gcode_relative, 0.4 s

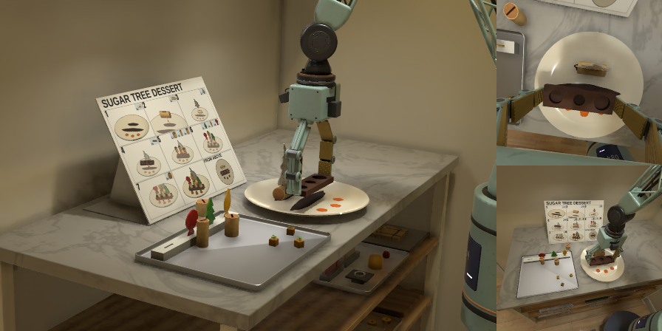R 543 39 60, 0 2 -100, -41 -91 -2, 165. Base. Camera 583 1933 608, 6 -96 -26, -100 -7 4

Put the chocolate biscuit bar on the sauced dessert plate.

G91 G1 X-0.8 Y-19.1 Z-25.2 A0.0 B0.0 C0.0 S161.0
